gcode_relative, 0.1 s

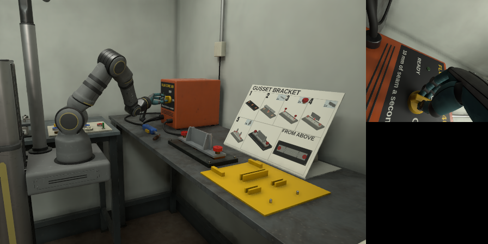R 554 233 156, 98 -14 -11, 18 83 53, 6, tips 9 30 104, 19 45 105, 5 52 105. Base. Camera -32 -1067 336, 46 86 -21, 88 -47 1

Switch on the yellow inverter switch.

G91 G1 X0.0 Y0.4 Z-0.1 A8.3 B0.3 C0.0 S0.0
